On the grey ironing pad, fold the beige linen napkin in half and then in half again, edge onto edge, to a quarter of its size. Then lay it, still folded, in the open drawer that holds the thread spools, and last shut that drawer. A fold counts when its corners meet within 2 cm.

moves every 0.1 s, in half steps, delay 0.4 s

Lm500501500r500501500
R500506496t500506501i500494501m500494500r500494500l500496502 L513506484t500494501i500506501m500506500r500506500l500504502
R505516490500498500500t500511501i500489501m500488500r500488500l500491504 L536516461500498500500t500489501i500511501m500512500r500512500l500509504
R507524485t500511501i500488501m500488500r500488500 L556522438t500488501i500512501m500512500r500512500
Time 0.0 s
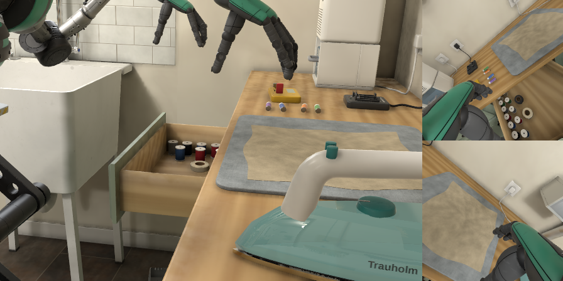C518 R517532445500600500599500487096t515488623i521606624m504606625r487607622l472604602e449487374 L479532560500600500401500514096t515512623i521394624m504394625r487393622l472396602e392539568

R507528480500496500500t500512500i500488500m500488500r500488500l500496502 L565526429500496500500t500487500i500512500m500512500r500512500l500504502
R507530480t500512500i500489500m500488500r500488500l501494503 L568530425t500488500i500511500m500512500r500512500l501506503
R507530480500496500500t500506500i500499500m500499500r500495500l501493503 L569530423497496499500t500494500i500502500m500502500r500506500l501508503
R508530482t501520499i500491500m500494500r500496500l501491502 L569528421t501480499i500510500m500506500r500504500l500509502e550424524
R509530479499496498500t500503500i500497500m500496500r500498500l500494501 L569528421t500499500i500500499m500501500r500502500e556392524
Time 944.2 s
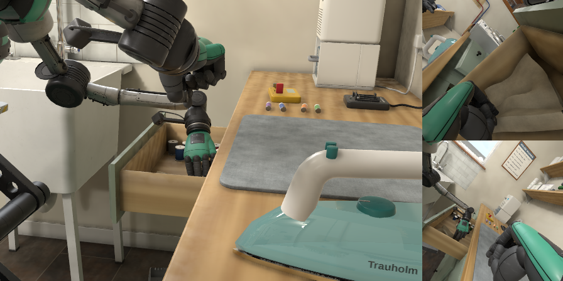C518 R492540420510587549520450584000t521544580i517548625m506544574r490540567l478539560e421473341 L495614511511598482501518598000t521456581i517452625m506456574r490460566l478461560e411560544

L503502514
L503500518
L503500518i500501500
L504502518
L504500518
L504500518i500502499
L503502518
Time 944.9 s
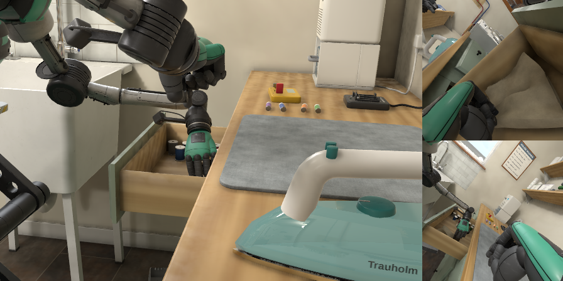C518 R492540420510587549520450584000t521544580i517548625m506544574r490540567l478539560e421473341 L495614513511598482501518598000t521456581i517451625m506456574r490460566l478461560e411560544

L503502518
L503500520i500502499
L505502519i500503499
L504502518i501503499
hold
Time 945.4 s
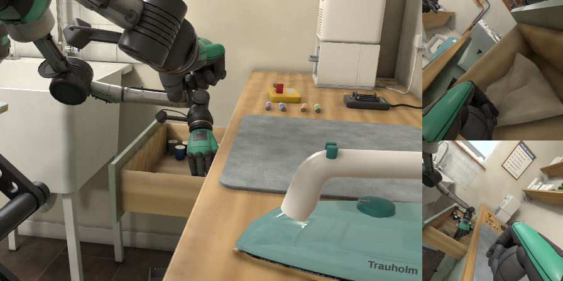C518 R492540420510587549520450584000t521544580i517548625m506544574r490540567l478539560e421473341 L496614517511598481501519598000t521456581i517452624m506456574r490460566l478461560e413559545

Li500502499
Li500501499
Li500502499
Li500502499
L500498500i500503499
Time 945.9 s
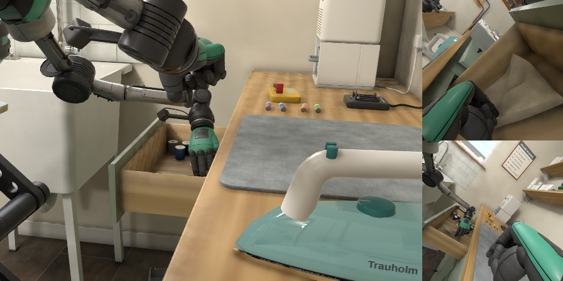C518 R492540420510587549520450584000t521544580i517548625m506544574r490540567l478539560e421473341 L497614521511598481501519598000t521456581i518453624m506456574r490460566l478461560e414558546

L499486503i501504498
L500472504i501505498
L501460508i500499501
L501458515i499495503
L504462526i499494502
L506470534
L508474538
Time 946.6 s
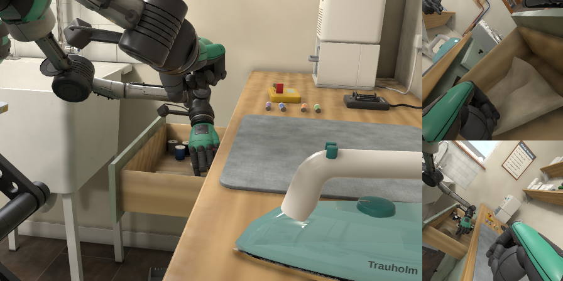C518 R492540420510587548520450584000t521544580i517548625m506544574r490540567l478539560e421473341 L497611522511598482501518598000t521456581i518458621m506456574r490460566l478461560e413558547

L507476540
L505482543i500498501
L504488544
L503494537
L502498529i499499500
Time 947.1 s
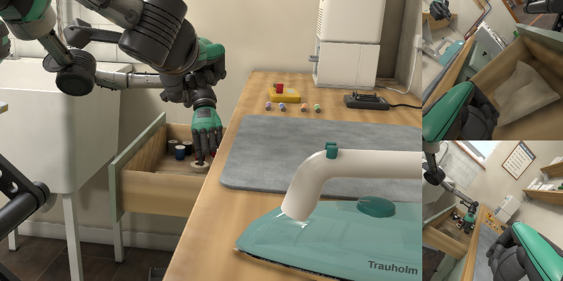C518 R492540420510587548520450584000t521544580i517548625m506544574r490540567l478539560e421473341 L498601529511598481501519598000t521456580i518454624m506456574r490460566l478461560e414554550

L502500516
L500500506
hold
hold
Lt500499502i499495502m500500501
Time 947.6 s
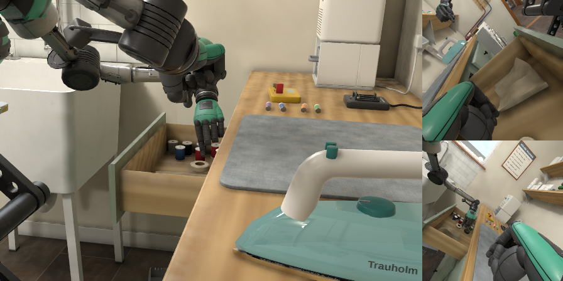C518 R492540420510587548520450584000t521544580i517548625m506544574r490540567l478539560e421473341 L499599539511598481500519598000t521456580i517454624m506456574r490460566l478461560e417551553

Lt499500514i498481504m500499511r500501505l500501501
Lt497516536i499467505m499491531r499498526l501503514
Lt495545541i501452501m498462546r497471551l499490538
Lt495554525i502460497m498441536r497443548l495456545
Lt498538505m499450516r499443525l494435525
Lt499517497i504487497m500473502r500462503l497451504
Lr500483498l499477494
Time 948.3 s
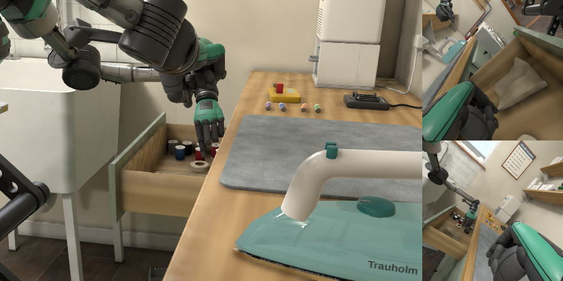C518 R492540420510587548520450584000t521544580i517548625m506544574r490540567l478539560e421473341 L499599539511598481500519598000t520458598i516438628m506456589r490462576l478463564e417551553

Ll500492496
L499498496502502499500t500492501i500504500m500506499r500506499l500505502
L496496489504502500500t500486501i500511500m500512499r500511500l500509504
L493494481507502502500t500485501i500510500m500511500r500511500l500507504
L493494477508502504500t500488500i500506498m500512500r500511500l500506503
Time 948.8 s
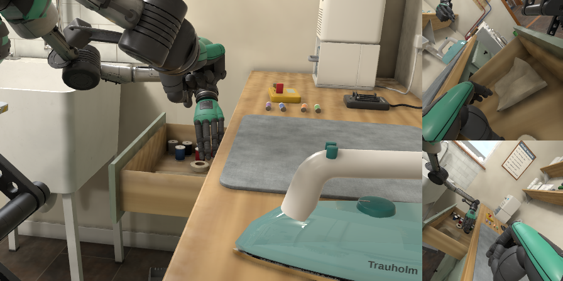C518 R492540420510587548520450584000t521544580i517548625m506544574r490540567l478539560e421473341 L499599539511598481501519598096t515511623i521397625m504394626r487396622l473400605e417551553

L493494477508502504500t500488500i500507499m500512500r500511500l500509502
L493494477506502504500t500494500i500512500m500512500r500511500l500512501
L493494477505502502500t500495500i500511500m500505500r500505500l500505500
L493494477507502502500t500497500i500506500m500505500r500505500l500504500
L493496477508502504500t500497500i500503500r500504500
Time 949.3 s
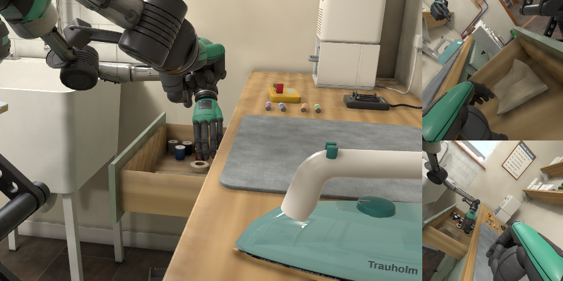C518 R492540420510587548520450584000t521544580i517548625m506544574r490540567l478539560e421473341 L498598536509599486502514599072t515495625i521409625m504408625r487408622l472407608e416551553

L493498477508502504500t500501500i500501500m499500500l500502500
L493500477505502502500t500490499i500506500m500502500
L495502476505502502500t500498500i500500501m500501500
L495504476505500502500t500492499i500503500m500503500
L498504477505500502500t500503500i500498500m500501500
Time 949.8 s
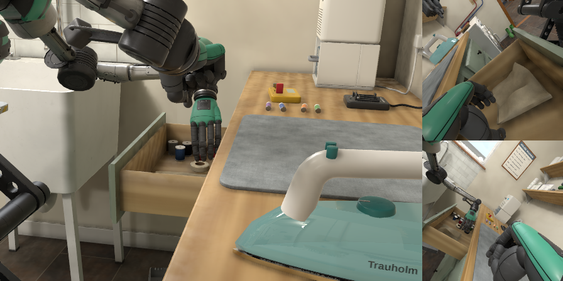C518 R492540420510587548520450584000t521544580i517548625m506544574r490540567l478539560e421473341 L496597531507599492503508600052t515487624i521421625m504420625r487419622l472418609e415552553

L496506478
L498504477503500501500m500499500
L497506480505500502500i500499500
L497506482
L497504486503500501500
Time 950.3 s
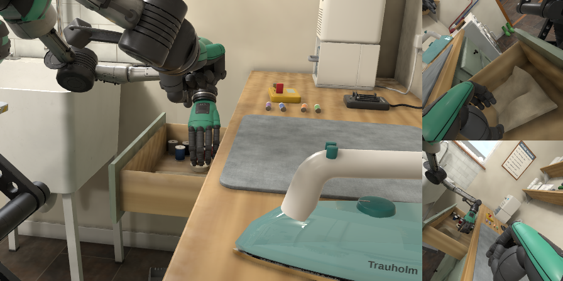C518 R492540420510587548520450584000t521544580i517548625m506544574r490540567l478539560e421473341 L495598524504600498504502600042t515480624i521424625m504422625r487421622l472419609e415553552

hold
hold
hold
L501510502498500501500
L501520502496500501500
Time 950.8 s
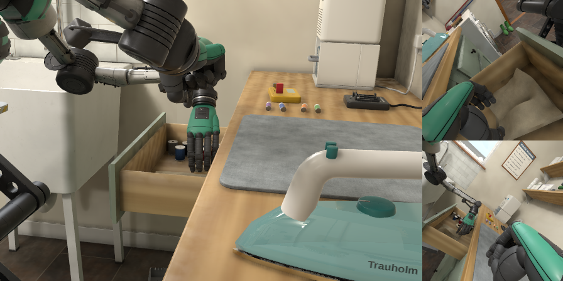C518 R492540420510587548520450584000t521544580i517548625m506544574r490540567l478539560e421473341 L494600520503600501504499600047t515484624i521422626m504422625r487421622l472419609e415554551

L501526502496500500500
L503526501496500500500
L501526502
L501526502
L501526502
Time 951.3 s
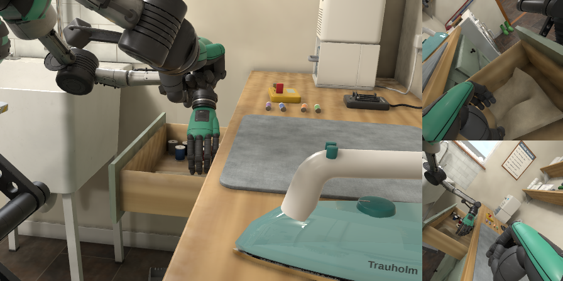C518 R492540420510587548520450584000t521544580i517548625m506544574r490540567l478539560e421473341 L494602520502600500504500600047t515484624i521422626m504421625r487421622l472419609e415554551

L500526500
L500522500
L500518500
L500510500
L500508500
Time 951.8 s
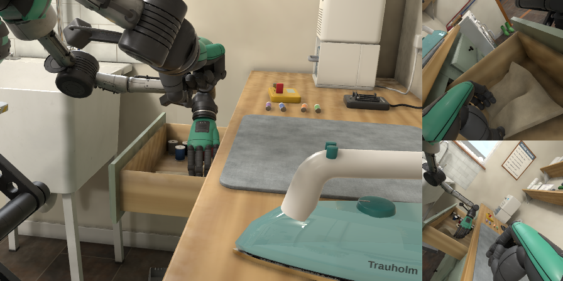C518 R492540420510587548520450584000t521544580i517548625m506544574r490540567l478539560e421473341 L495608520502600498504502600047t515484624i521422626m504421625r487421622l472419609e416555549

L500506500498500501500
Lt500502501
hold
hold
L498504501
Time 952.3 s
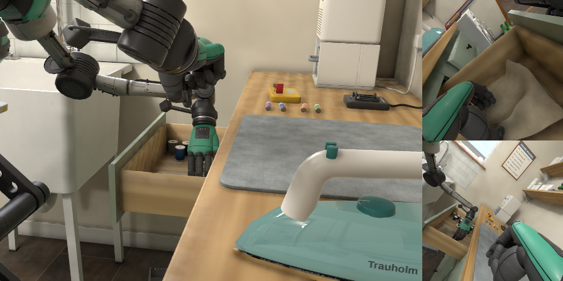C518 R492540420510587549520450584000t521544580i517548625m506544574r490540567l478539560e421473341 L495612520502600498504502600047t515484624i521422626m504421625r487421622l472419609e416556548

Lt500502500
hold
hold
L498502501
hold
L499504503
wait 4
Lt500502500
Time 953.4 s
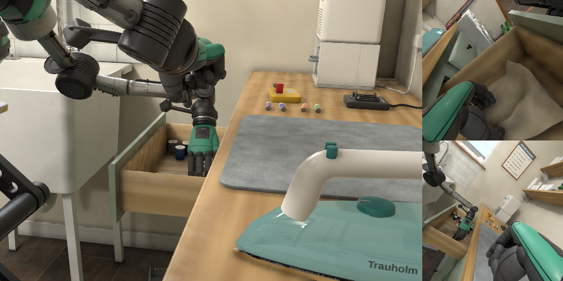C518 R492540420510587549520450584000t521544580i517548625m506544574r490540567l478539560e421473341 L495612520502600497504502600048t515485624i521422626m504421625r487421622l472419609e416556548

L498502501500500500500
L497504499504500500500
L499504498506500500500
L500504500506500500500
L500504500506500500500t501501501
L500504500504500500500
L500504500504500500500
L498504501
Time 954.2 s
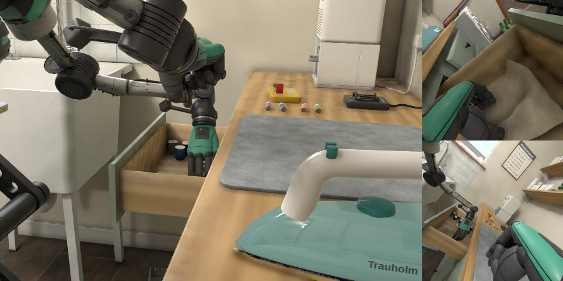C518 R492540420510587549520450584000t521544580i517548625m506544574r490540567l478539560e421473341 L495612520503600500504500600049t515485624i521422626m504421625r487421622l472419609e416556548

L498504501503500501500t501499500
hold
L499502498502500499500t501498499
L499502498502500499500t501498499
hold
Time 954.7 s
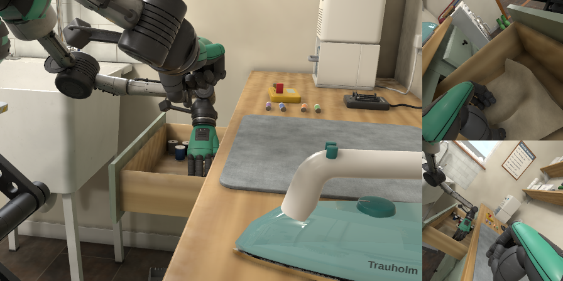C518 R492540420510587549520450584000t521544580i517548625m506544574r490540567l478539560e421473341 L495613520503600505504495600050t515487625i521422626m504421625r487421622l472419609e416556548

L500502500503500501500t501498500
Lt500498500
L497504499i500499500
L497504499502500499500
L500500500500500500500
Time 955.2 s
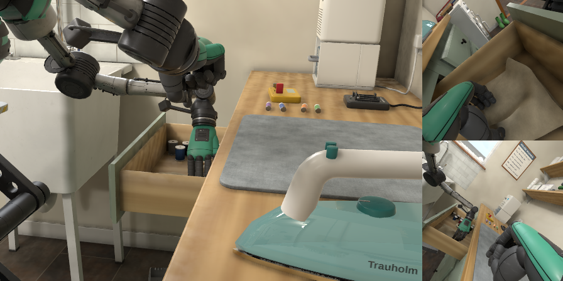C518 R492540420510587549520450584000t521544580i517548625m506544574r490540567l478539560e421473341 L495613520503600507504493600049t515485624i521422626m504421625r487421622l472419609e416556548

hold
hold
hold
hold
hold
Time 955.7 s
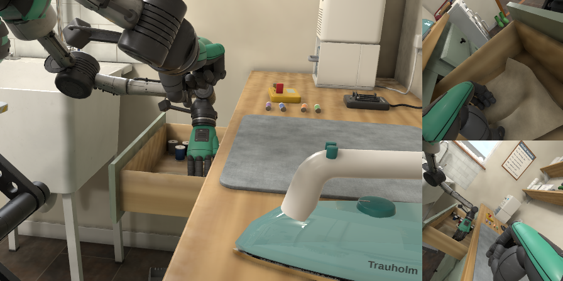C518 R492540420510587549520450584000t521544580i517548625m506544574r490540567l478539560e421473341 L495613520503600508504492600047t515484624i521422625m504422625r487421622l472419609e416556548

L499500498502500499500t500500501
L499504496504500500500
L499506496506500500500
L497506499506500500500
L497506499t500500499i501498500
Li501497500
L498504501
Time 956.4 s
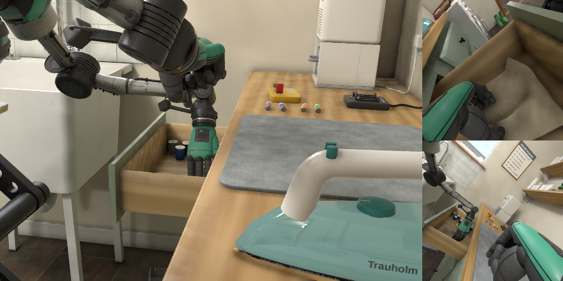C518 R492540420510587548520450584000t521544580i517548625m506544574r490540567l478539560e421473341 L495613520503600510504490599047t515484625i521422625m504422625r487421622l472419609e416556548

L498504501
Lm500499501
Li500497501
Li500496501
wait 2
Lt500505500i501491500m500494500r500496500l500496500
L499506496498500501500t500510500i501484500m500487500r500490500l500490500
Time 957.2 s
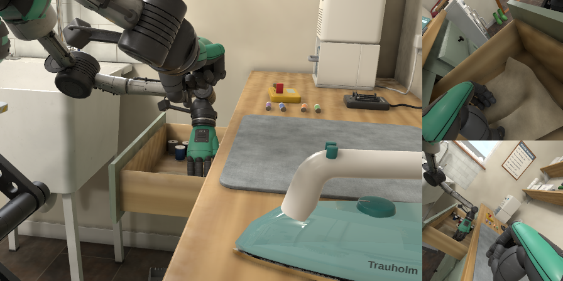C518 R492540420510587549520450584000t521544580i517548625m506544574r490540567l478539560e421473341 L495613519503599512504488599047t515484624i521423625m504422625r487421622l472419609e416555548

L498506494496500501500t500510500i501482499m500485499
L498506494496500501500i500484499m500488500
L498504494i500489499m500493500l500499500
L500504494500500500500i500494499
L499504492500500500500i500499500m500498501
L499504492t500494501i500502501m500499501r500501500l500501500
Lt500486500i500508502m500503501
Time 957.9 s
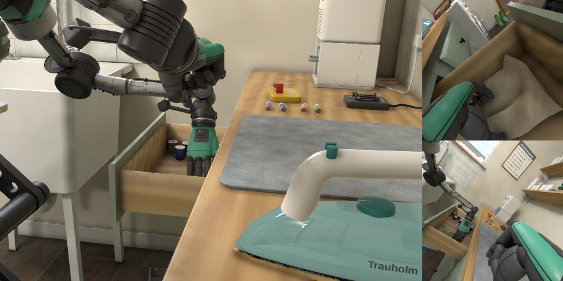C518 R492540420510587548520450584000t521544580i517548625m506544574r490540567l478539560e421473341 L495613519503600509504491600071t515494624i521408625m504408625r487412622l472410609e416556548

Lt501479498i499513501m500504500
Lt501482498i499513501m500505500r500501500l500501500
L498506501501500502500t500491499i500511500m500505500r500505500l500505500
L499506503t500499500m500505500r500507500l500507500
Lt500503501m500504500r500507500l500507500
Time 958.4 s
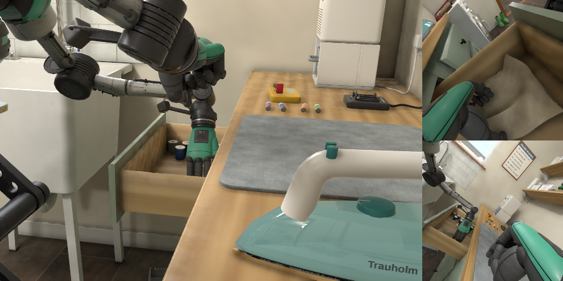C518 R492540420510587549520450584000t521544580i517548625m506544574r490540567l478539560e421473341 L495613517503600508504492600070t515492625i521404625m504409625r487412622l472410609e416556548

L500504504502500499500t500504501m500503500r500506500
Ll500503500
Lt500503500
Lm500501500r500501500
L500504506t500499500i500505500
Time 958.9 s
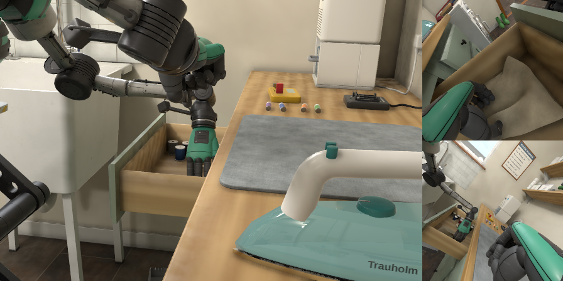C518 R492540420510587549520450584000t521544580i517548625m506544574r490540567l478539560e421473341 L495613516502600507504493600044t516475623i521415626m504418625r488419622l472418609e416556547

L502504512t500494499i500507499m500502499
L503504520t500491499i500508500m500503500
L505502524t500495499i500506500r500502500l500502500
L505502524t500499500m500502500r500503500l500503500
L504502522t500502501m500502500r500504500l500504500
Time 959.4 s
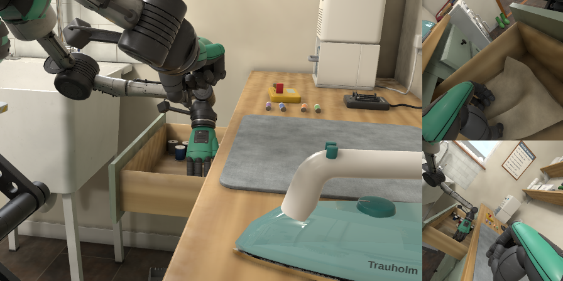C518 R492540420510587549520450584000t521544580i517548625m506544574r490540567l478539560e421473341 L495613517503600507504493600045t516477624i521416626m504420625r488423622l472421609e416556547

L504502522t500503501
L504502522
L504502522r500501500l501501500
L504502522t500502500
L504502522i500501500
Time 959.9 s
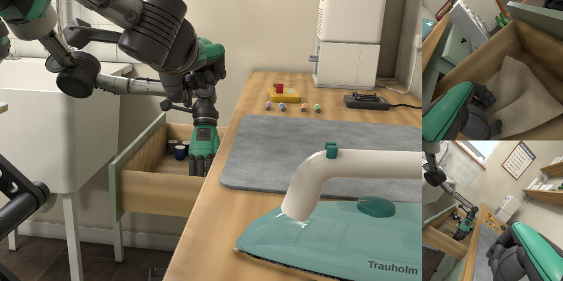C518 R492540420510587549520450584000t521544580i517548625m506544574r490540567l478539560e421473341 L496613522503600508504492600036t516473624i521421625m504423625r488426622l472424609e417555548

L505502524
L503502520
L502502512
hold
Lt500501500
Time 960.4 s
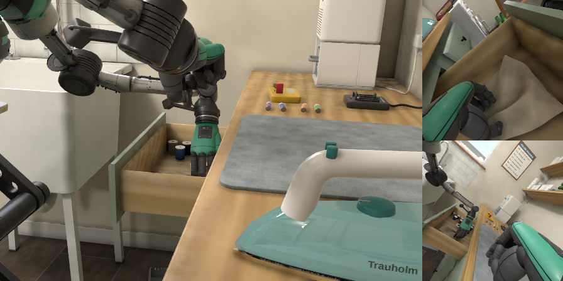C518 R492540420510587549520450584000t521544580i517548625m506544574r490540567l478539560e421473341 L497613526503600508504492600038t516475624i521421625m504424625r488428622l473426609e418554549

hold
L499496503
L499484503
L499470503
L499460503t500508501m500498501r500494500l500494500
L496458508498500501500
L495472510m500498500
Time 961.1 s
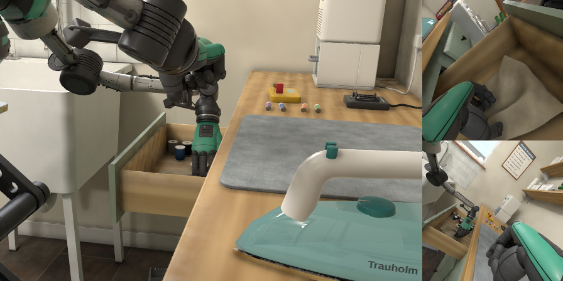C518 R492540420510587549520450584000t521544580i517548625m506544574r490540567l478539560e421473341 L497613529503600508504492600039t515476624i521421625m504424625r488428622l473426609e418553550

hold
hold
hold
Lt504499500i500496500m500499500
Lt528485498i501481499m500488502r500495500l500499500
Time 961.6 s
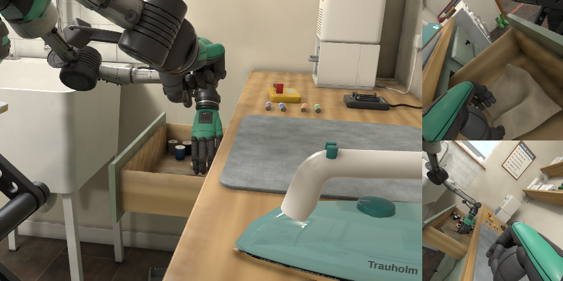C518 R492540420510587549520450584000t521544580i517548625m506544574r490540567l478539560e421473341 L497604530503600507504493600046t515483625i521422625m504422626r488422622l473420609e417551553

Lt549462486i503459491m499462500r498476500l497491498
L500498500t547442469i505446476m500442488r497458493l493482495
Lt519435457m500445477r496446478l490469485
Lt492448462i503479483m501467479r497463480l491469481
Lt485471479i501491491l495481486
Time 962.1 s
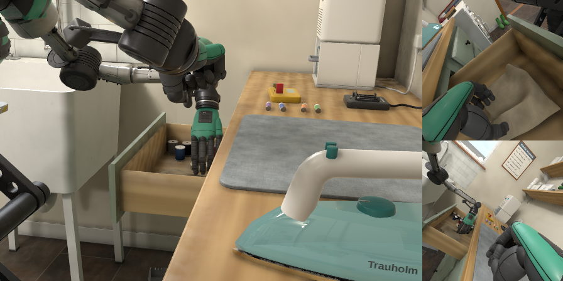C518 R492540420510587549520450584000t521544580i517548625m506544574r490540567l478539560e421473341 L496604530502600507504493600050t534476625i522408625m504413627r487418622l473419609e417551553

Lt491490494i499499499m500497497l499494494
Lt497507506i493522518m499520514r500508506l500501500
Lt493522513i490554530m499568519r502544519l501518511
Lt483535512i493580522m501598487r505587500l509559510
Lt470543501i498565508m503578458r506584461l516575480
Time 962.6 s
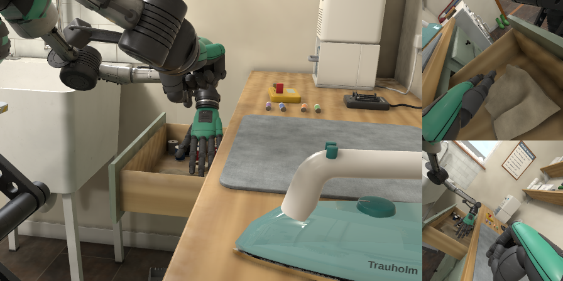C518 R492540420510587549520450584000t521544580i517548625m506544574r490540567l478539560e421473341 L496604530502600507504493600031t562400575i527359599m504350605r483360602l461381590e417551553

Lt471537493i500536498m502535458r505549451l512554459
Lt482521494i500511498m501507480l509518464
Lt491509496i500504499m500502493
Lm500500495r500500494l501500495
R500502511498500501500 L498498501498500501500t498502498i500503499m500500496
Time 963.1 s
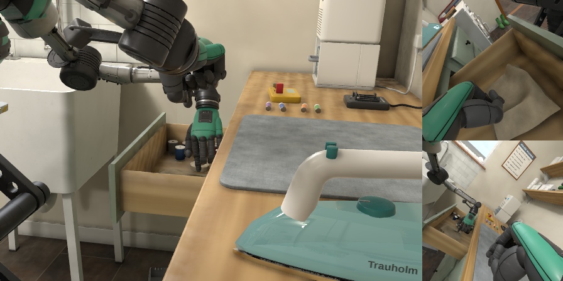C518 R492540420510587548520450584000t521544580i517548625m506544574r490540567l478539560e421473341 L496604530502600507504493600000t535440587i517442627m506454589r489456588l472455586e417551553

R498506529496500501500 L496496501494500502500i500503499
R496510553494498500500 L494492500491500504500
R497512572490498502500 L492490501489500506500
R498514586488496502500e545476556 L490488502488502507500i500501500
R498518591488496502500e547472568 L490486502486502508500
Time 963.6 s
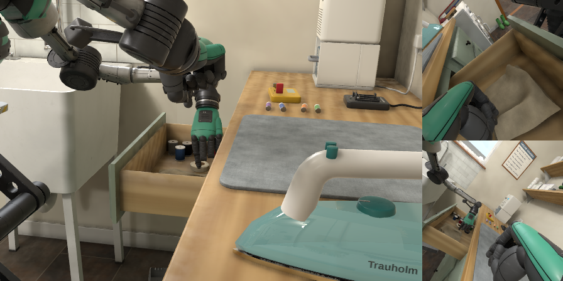C518 R492540422510587548520451585000t521544580i517548625m506544574r490540567l478539560e421473341 L496604530502600506504494600000t521455581i517450625m506457575r490460567l478461560e417551553

R496518591488498502500 L488486502483500506500
R496518591488498502500 L485488499484500508500
R496518591488498502500e538482580 L482490498486500508500
R496518591488498502500e536480589 L479492495488500507500
R497522589487498500500e531488589 L475494490489500506500
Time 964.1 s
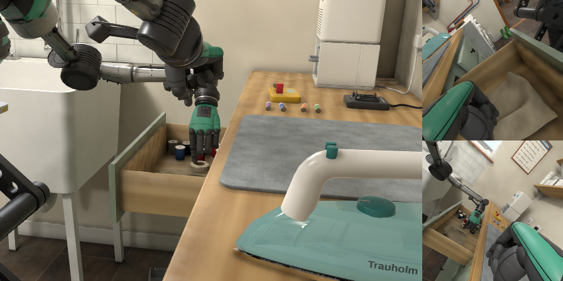C518 R491545441507592539519460590000t521544580i517548625m506544574r490540567l478539560e430469353 L494601530497600495505505600000t521456580i517453624m506457575r490460567l478461559e417551553

R496530587487498500500e532504584 L470494488
R498542580490498502500e530516581 L464496484
R500546575492498501500 L463494482
R501556570492498501500 L458500479
R501558570494498500500e526550559 L458500479
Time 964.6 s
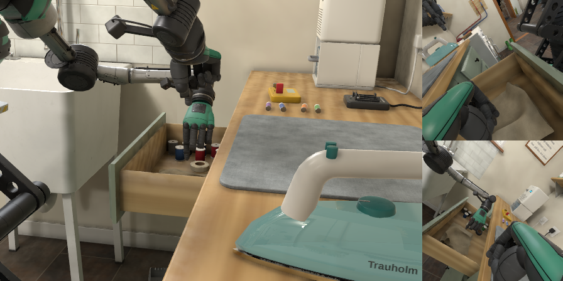C518 R490551464504596528517472594000t521544580i517548625m506544574r490540567l478539560e440464374 L488599528491598484504517599000t521456580i517453624m506457575r490460567l478461559e415552553

R502558568494498500500e525558555 L458500479
R502556563494498500500e519556557 L460500479
R502550557494498500500e512548555 L465500481
R501544549494500500500e506542549 L468500484
R502538540496500500500 L474500486
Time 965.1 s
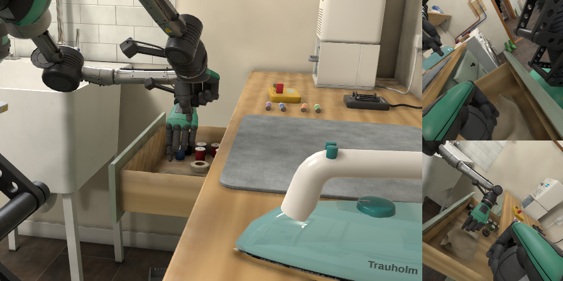C518 R490564483502598520516480597000t521544580i517548625m506544574r490540567l478539560e447471395 L478599523491598484504516599000t521456580i517453624m506457575r490460567l478461559e405553555

R504526533497500499500 L481496488
R500520522497500499500 L485500493
hold
hold
hold
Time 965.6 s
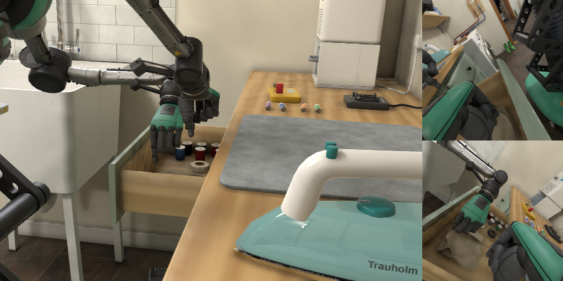C518 R491576496500599515514485598000t521544580i517548625m506544574r490540567l478539560e450483409 L470599519491598484504516599000t521456580i517453624m506457575r490460567l478461559e396554555

hold
L496508489
L490516480
L488522473
L488524473
